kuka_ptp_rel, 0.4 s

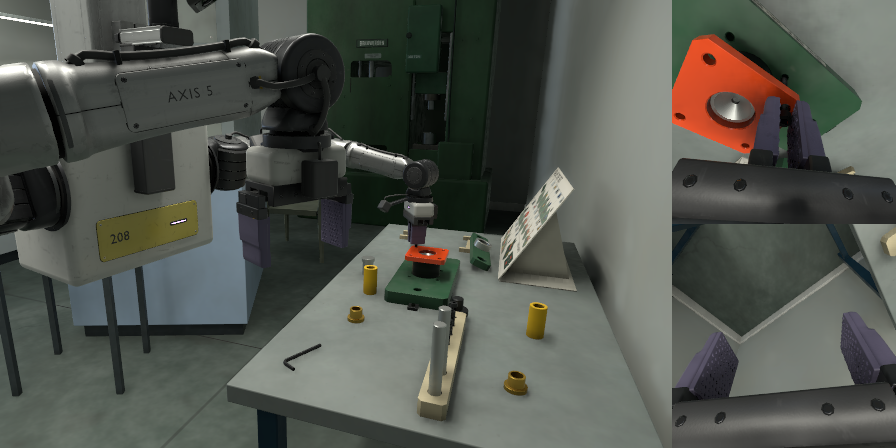R joints 107 33 -87 99 106 -100 85, 504 -125 1138, 0 0 -100, 30 96 0, 94. L joints 75 97 -84 101 90 -81 44, 351 617 932, -1 -1 -100, -64 77 0, 12. Torso joints 292. Base. Camera 791 -517 1288, -50 82 -26, 85 52 1

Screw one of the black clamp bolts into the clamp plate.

L: PTP_REL {A1 -0.52, A2 -0.14, A3 -0.49, A4 -0.08, A5 -0.14, A6 1.00, A7 0.06}
L: GRIP(0.0)
